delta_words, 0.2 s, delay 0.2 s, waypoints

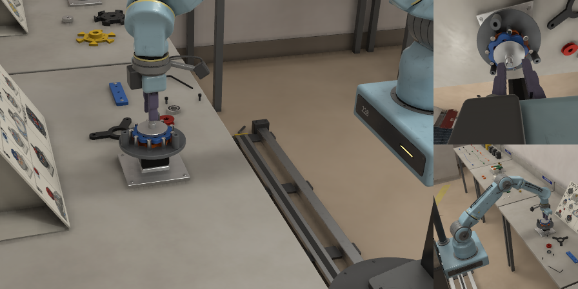R -105 617 1200, 0 100 0, -31 0 95, 25. Base. Camera 743, 1 49 87, 100 -2 0

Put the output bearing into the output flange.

R up 16 tipaway 0 open 1 B500500500
